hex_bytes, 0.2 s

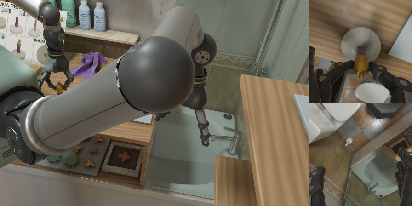R 132 537 608, 0 100 0, -74 0 67, 126, tips 0 -75 145, 23 74 147, 0 74 147, -23 74 147. L -325 736 1022, -1 100 -1, 99 2 13, 21, tips 0 22 144, 23 -85 142, 0 -17 146, -23 -78 145. Base. Camera 863, 6 61 79, 100 -10 0

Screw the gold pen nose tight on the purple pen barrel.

8008008008008008000008008008008008008008008008008008008008058038017ED81CD27F2780080080080082080A800800800800800800800800800
